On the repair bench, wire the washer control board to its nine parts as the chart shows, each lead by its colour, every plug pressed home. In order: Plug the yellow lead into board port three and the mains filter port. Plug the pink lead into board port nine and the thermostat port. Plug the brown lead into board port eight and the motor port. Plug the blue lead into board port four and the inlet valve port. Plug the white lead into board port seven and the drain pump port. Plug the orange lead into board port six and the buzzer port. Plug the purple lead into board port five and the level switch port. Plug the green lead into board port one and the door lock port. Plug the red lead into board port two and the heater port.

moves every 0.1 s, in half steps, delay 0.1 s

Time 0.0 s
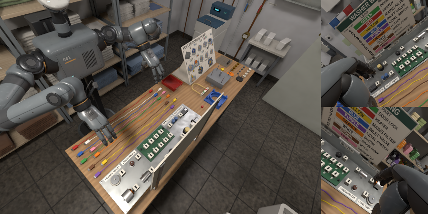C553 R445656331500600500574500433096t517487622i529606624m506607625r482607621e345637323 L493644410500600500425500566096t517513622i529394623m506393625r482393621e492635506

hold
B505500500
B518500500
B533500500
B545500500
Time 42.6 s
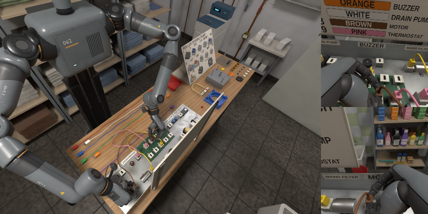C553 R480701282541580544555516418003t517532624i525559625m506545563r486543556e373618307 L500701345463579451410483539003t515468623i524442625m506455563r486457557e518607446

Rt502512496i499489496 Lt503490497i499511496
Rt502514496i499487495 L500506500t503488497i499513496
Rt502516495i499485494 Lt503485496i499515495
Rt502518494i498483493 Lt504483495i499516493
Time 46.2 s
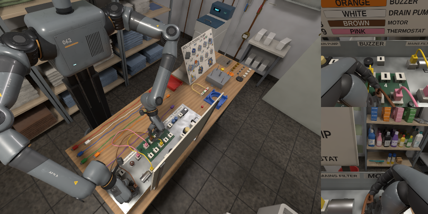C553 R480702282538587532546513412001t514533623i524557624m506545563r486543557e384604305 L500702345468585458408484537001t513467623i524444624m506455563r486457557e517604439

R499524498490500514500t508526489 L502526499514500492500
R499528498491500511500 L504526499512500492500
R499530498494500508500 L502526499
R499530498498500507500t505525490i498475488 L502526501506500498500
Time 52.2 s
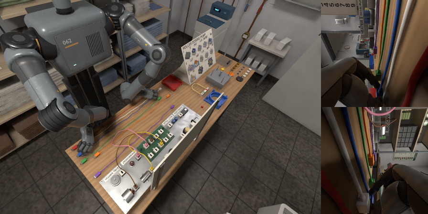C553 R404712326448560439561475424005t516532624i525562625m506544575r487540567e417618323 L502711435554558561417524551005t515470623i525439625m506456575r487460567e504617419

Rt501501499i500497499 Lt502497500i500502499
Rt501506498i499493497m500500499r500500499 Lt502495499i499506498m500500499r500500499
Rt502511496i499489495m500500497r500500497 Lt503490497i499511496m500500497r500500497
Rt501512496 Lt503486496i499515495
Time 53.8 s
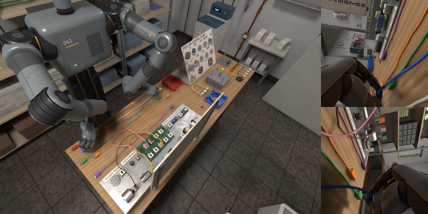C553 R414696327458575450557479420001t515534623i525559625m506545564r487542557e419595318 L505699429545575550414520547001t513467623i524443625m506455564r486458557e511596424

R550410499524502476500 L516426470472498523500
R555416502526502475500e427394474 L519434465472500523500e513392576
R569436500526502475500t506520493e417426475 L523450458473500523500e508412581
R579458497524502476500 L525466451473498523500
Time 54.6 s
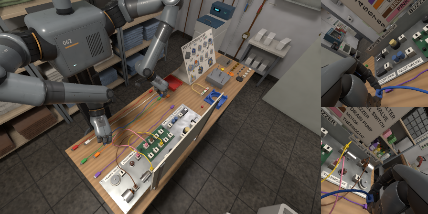C553 R449677328490598485550492413001t515534623i525559625m506545563r486543556e398569311 L514682407513598512408507539001t513467623i524443625m506455563r486457556e515565454

R599500495525500473500 L532494440472498523500e507524577
R601500494525500473500 L532492440472498523500e504522560
R601500496526502475500 L532496442472498523500
R599504495528502475500 L532500442472500523500
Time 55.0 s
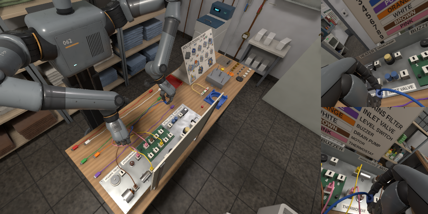C553 R469676328506600502548499412001t515534623i525559625m506545563r486543556e397571310 L520681395497600494407500537001t513467623i524443625m506455563r486457556e516569464

R600504492527502473500 L534500439472500523500
R600502492525502473500 L532500442472498523500
R594506494525502473500 L531504444472498523500
R585516497526502475500 L528510448472498523500
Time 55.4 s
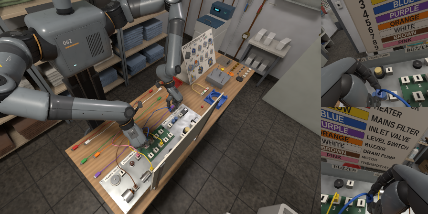C553 R492676328525594522548507412001t515534623i525559625m506545563r486543556e400578309 L527681381480594473408492538001t513467623i524443625m506455563r486457556e516571466

R562540498526500475500 L519526459473498523500
R538566501524500476500t507520493i498480491 L508542472477498520500
R515576502518502482500 L498552488482498516500
R499574504513502488500 L494556500486500510500
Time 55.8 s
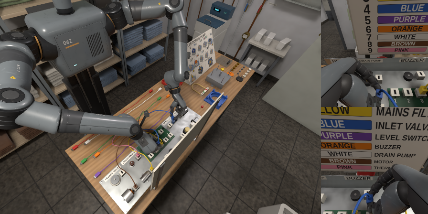C553 R505685328540583538550515414001t515534623i525559625m506545563r486543556e404590309 L530687372467583456409484539001t513467623i524443625m506455563r486457556e518579464

R494558508508502491500 L494548506491500505500
R492540509 L494536508497498503500
R494524506 L495522506
R496514501 L496514501
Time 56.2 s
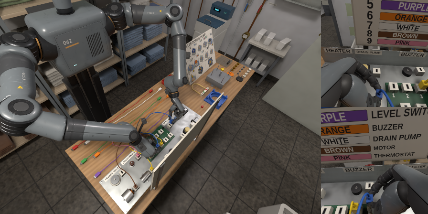C553 R504696329544580541550516415001t516534623i525559625m506545563r486543556e403601309 L529696373463580452410483540001t512467623i524443625m506455563r486457556e519590466

R498506499
hold
Rt503520493i498479491
L501500502
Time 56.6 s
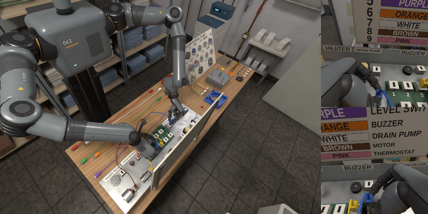C553 R504697329545580541549516415001t515534623i525559625m506545563r486543556e403602310 L528697372463580452410483540001t512467623i524443625m506455563r486457556e519592466

R498502501 L501502502501498502500
R496512499504504501500 L501508502507492508500
R493522498507506504500e507504504 L500514500513486515500
R493520498505504503500 L502512499510490512500
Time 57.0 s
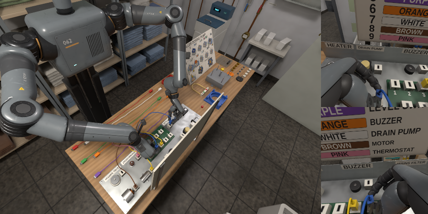C553 R504699329545579542548519414000t512535623i524558625m506545563r486543556e403603310 L528698373462579453409477535001t512467623i524443625m506455563r486457556e519591464

R498512499 L502510499
R499508502 L499510502
R499506504 L499508502
R501510502 L501508502502500499500
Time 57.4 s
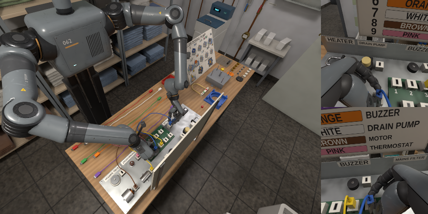C553 R503701329545579542547520414000t512535623i524558625m506545563r486543556e404604310 L528700373460579454409473532001t512467623i524443625m506455563r486457556e520589459

R500512500499500502500 L499508498e500502494
R500514500 L499508498e500502494
L500508500502500499500e500504500
Le500504500
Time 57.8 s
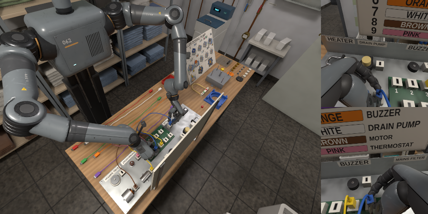C553 R503701329545579542546519414000t513535623i524558625m506545563r486543556e404604311 L528701373461580454409473532001t512467623i524444625m506455563r486457556e520589458

hold
R498512501
R498512501
hold
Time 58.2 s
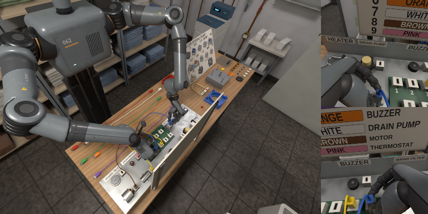C553 R503701329545579542546519414000t513535623i524558625m506545563r486543556e404604310 L528701373461580454409474532001t512467623i524444625m506455563r486457556e520589458

hold
R499502502
R499490502
R502486501 L500506500
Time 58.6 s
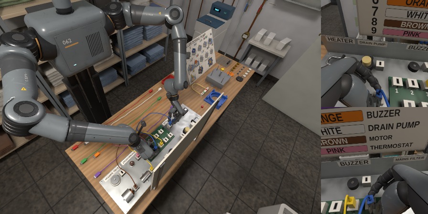C553 R503700329544579542546520414000t512535623i524558625m506545563r486543556e404603310 L529701373461580454409473532001t512467623i524444625m506455563r486457556e520589458

R506486500t506514496i499486494
hold
hold
R500500500
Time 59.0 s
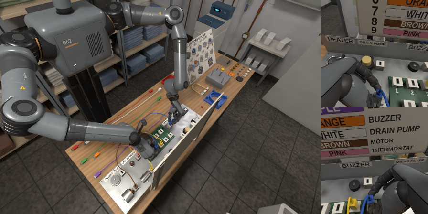C553 R503699330544579542546520414001t513534623i525558625m506545563r486543556e404602310 L529701373461580455409473532001t512467623i524444625m506455563r486457556e520589458

hold
R500500500502502499500 Lt507479493
R501502498504508501500
R501504498509512503500
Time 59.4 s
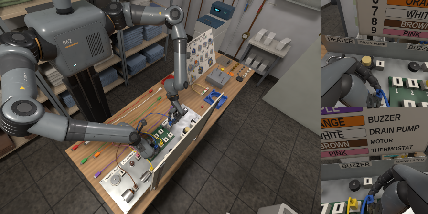C553 R503699330545579542545521413001t513534623i525558625m506545563r486543556e404602310 L529701373461580455409473532001t512467623i524444625m506455563r486457556e520589458

R500504500512514505500
R499506498510514505500
R499508498507510502500
R502510499502504501500
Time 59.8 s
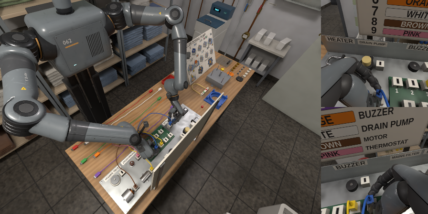C553 R503700329547577543535529411001t513534623i525558625m506545563r486543556e404604310 L529701373461580455409473532001t512467623i524444625m506455563r486457556e520589458

R502510499
R500508500
R500508500
R500508500
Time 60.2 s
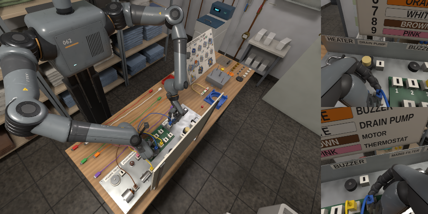C553 R503701329547577543534529411001t513534623i525558625m506545563r486543556e405604311 L529701373461580455409473532001t512467623i524444625m506455563r486457556e520589458

Rt506516495i499485494
R500506500t506518494i499483493
Rt506520494i499481492
Rt506521493i499480491
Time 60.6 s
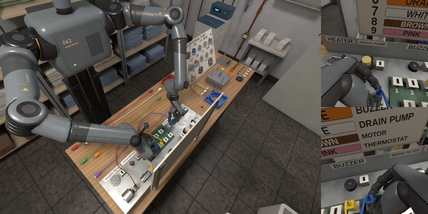C553 R504702329547577543535529411001t513534623i524558625m506545563r486543556e405605311 L528701373461580455409473532001t512467623i524444625m506455563r486457556e520589458

R500506500499500502500t506524491i498477489 L500506500502498499500t508476491i498523489
R501508502494500506500t507526490i498475488 L499506498508498493500t509474490i498525487
R502512501490500509500 L497508497515496489500t509473489e499494477
R502514501489500512500t508526489i498475487 L497512497517498488500e499494469
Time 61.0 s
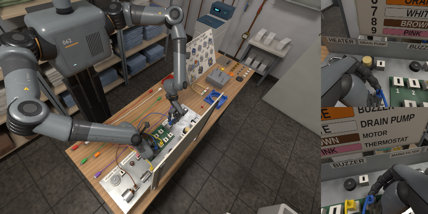C553 R504702329544580540534526410000t512535623i524557624m506545563r486543556e407604312 L528701373465584458407476528001t513467623i524444625m506455563r486457556e520589456

R502516499487500512500 L499514496517500488500
R502520501487500512500 L499518498515500489500
R502522501488500514500 L500520500514500490500
R502522501489500512500 L500520500510500491500
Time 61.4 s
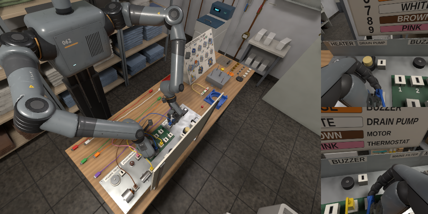C553 R504703329538587532532521407000t511535623i524557624m506545563r486543556e411604314 L528702373473590467405481526001t513467623i524444624m506455563r486457556e519588451

R500524500490500509500 L500522500510500493500
R500526500494500508500 L500524500
R499528498 L502526499506500498500t507474490i498525487
R499520498 L502518501
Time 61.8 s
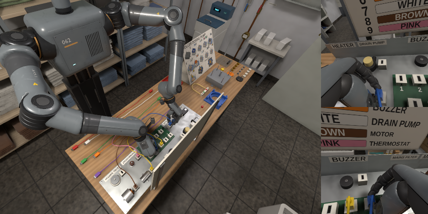C553 R504704329535589528531517406000t511535622i524557624m506545563r486543556e414604315 L528702372476592470405484525001t513467623i524444624m506455563r486457556e519588450

R499510498 L501508502
R499502498 L501500502
R498494499 L501494502
R498494499 L499494502
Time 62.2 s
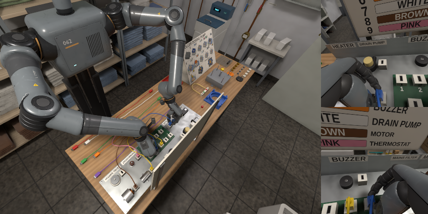C553 R504703329533590529531518407000t511534622i524557624m506545563r486543556e413603315 L528702372476593471405483525001t512467623i524444624m506455563r486457556e519587450

R498494499498500501500 L499494502
hold
hold
R498498499t505514496i499487495 L501498502t504486496i499513495
R498500501t501500500i500499500 Lt501500500i500501500
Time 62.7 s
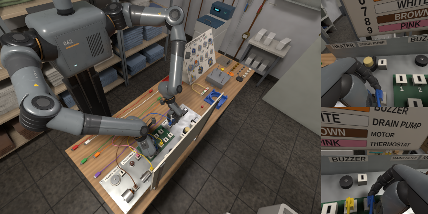C553 R504703329533590528531518407000t511534622i524557624m506545563r486543556e413603315 L528702372476593471405483525001t512467623i524444624m506455563r486457556e519587450

Rt500499500i500501500 Lt500501500i500499500
R498498501t500499500i500501500 L500496500t500501500i500499500
R498492501t500498500i500501500 L500492500t500502500i500499500
R498480499t501500500i500499499 L500482500t501499500i500501500
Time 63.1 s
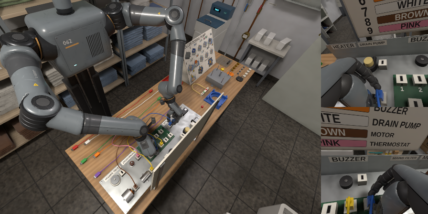C553 R504703329533590528531518406003t511532623i525560625m506545563r486543556e413602315 L528701373476593471405483525004t511469623i525442625m506455563r486457556e519586450

R497458497497498503500t501495500i500504499m500500502r500499502 L501464502503500497500t502505500i501494500m500500502r500501502
R494440495492496509500t503497500i501503499m500499504r500499504e498450494 L502448506507500496500t503502500i500497500m500501504r500501504
R480436498489496512500t503497500i500504500m500499505r500499505 L500440515510502493500t503502500i500495500m500500506r500502506
R463444501486496515500t503499501i500502501m500499507r500499505 L499442525514502490500t503500501i500497500m500500506r500501506
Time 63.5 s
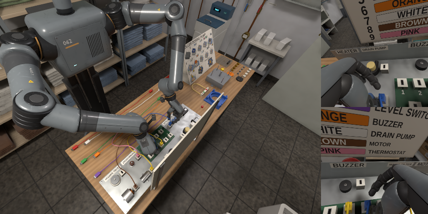C553 R503695328530592526531516406008t512529623i525562624m506545565r487542558e412596314 L529694373478594474404484525009t513472623i525438625m506455565r487458558e519581452

R439462506484496517500t503499501m500500506r500499505 L493458544515502489500m500500506r500501505
R418480512484494517500i500501501m500500505r500499504 L486476563517502488500t502500500m500501505r500500504
R407494518484494517500m500500503 L481490575519502486500e493474525
R402500522483496520500r500500502 L476498580521504485500r500500501
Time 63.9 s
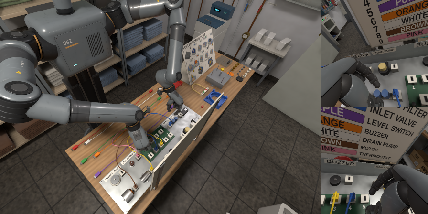C553 R490686329519597516533509406010t516527624i525564625m506544573r487540565e408586312 L528685383486598485404490525010t516472624i525435625m506456573r487460565e517572458

R400504520483496520500 L477500582521504485500e496496535
R401504518483494520500 L477502582521502485500e498506547
R403502519485494519500 L476504585521502485500
R403498517482496518500 L478504584521502485500e497508537
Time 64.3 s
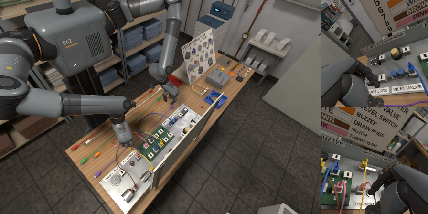C553 R468686333505600504536501407010t516527624i525565625m506544574r487540567e405580311 L523684401497600500403497526010t517472623i525435625m506457574r487460566e516571466

R403500517482496518500 L479506582521502485500e498514540
R403502517481494520500 L479508582521502485500
R403508517480494523500 L478510580523502485500
R405512517480494523500 L478514578524502482500
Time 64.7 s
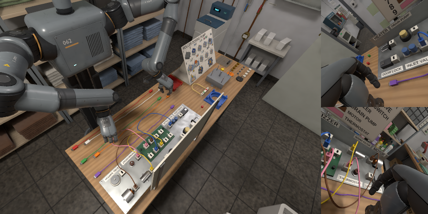C553 R446686336492599490540494409010t516527624i525565625m506544574r487540567e404578311 L518685420508599515404504528010t517472623i525435625m506457574r487460566e515573475

R405518518478494525500t501500500 L478518578526504482500
R408520522477492526500 L477520576526504482500
R415522522477492526500 L479522569526502482500
R420524520477494526500 L481526562526502482500e517548438
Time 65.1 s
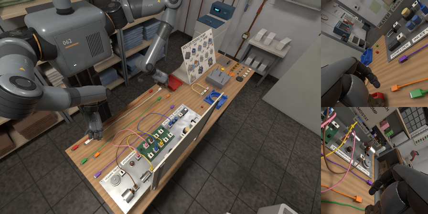C553 R424689339476593473547487412010t517527624i525565625m506544574r487540567e411584313 L514688438522592532406511532010t517472623i525435625m506457574r487460566e517577472

R438532517478494523500e553570538 L485534546524502482500e515562426
R457540511480494523500e560562553 L490538528522502483500
R476536505484496517500e548546548 L492532515517502488500
R489526504489498512500e531530534 L494524508512502492500
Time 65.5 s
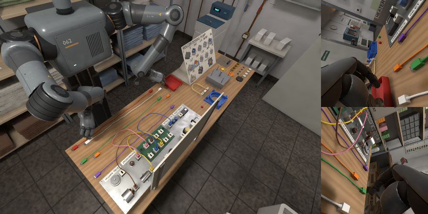C553 R410695342462582457554482418010t517527624i525565625m506544574r487540567e423598322 L511695449534581547408518536010t517472623i525435625m506457574r487460566e520590459

R495512504495498506500
L498502501
hold
hold
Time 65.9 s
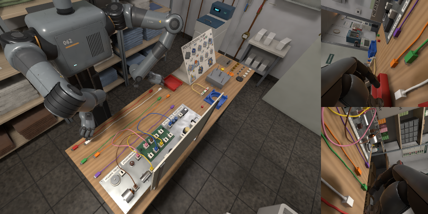C553 R408698343459577452556480420010t517527624i525565625m506544574r487540567e427602327 L510698450537577551409519538010t517472623i525435625m506457574r487460566e520596455

R502524501492502507500 L500522500508502493500
R505546503486502515500 L499542498517506487500
R507552502482502518500 L498548499521508485500e482574441
R506548500482502516500 L496546499521508485500e478564434
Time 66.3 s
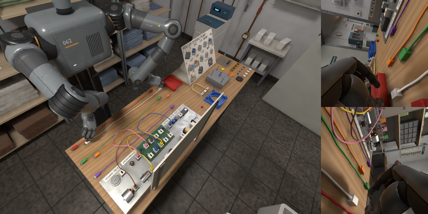C553 R408703343454572448556479420010t517527624i525565625m506544574r487540567e429609330 L510702450542572555411521541010t517472623i525435625m506457574r487460566e519603450

R502540501486500515500 L493538498517506487500e473556439
R501528502489500512500 L493528498514506490500e474542447
R501516502494500506500 L498518499e481524464
R500510500 L500510500e489508478
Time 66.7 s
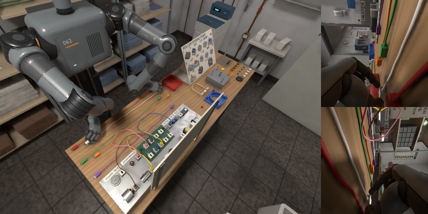C553 R409712343446559441558476422010t516528624i525565625m506544574r487540567e430620337 L509711450553559562416524549010t517472623i525435625m506457574r487460566e513616436

L500504500500500500500
hold
hold
Rt503502501i500496500 Lt501499501i500503500
